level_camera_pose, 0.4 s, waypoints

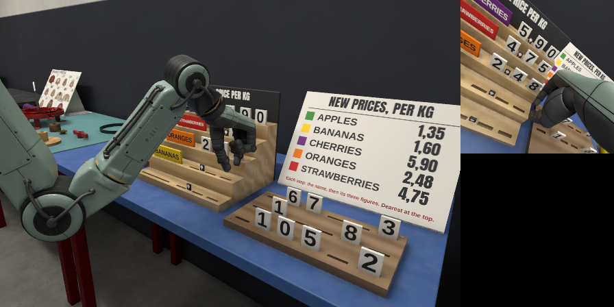R 10 254 705, 9 99 9, 69 -13 71, 6, tips 20 38 149, 21 74 150, 8 52 89, -14 49 80. Base. Camera 369, 1 31 95, 100 -2 0
R502564426509599509569487571006t500500500i500500500m500500500r500500500 B500500500

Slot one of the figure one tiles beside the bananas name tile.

R527572407511599511568485572006m500500499
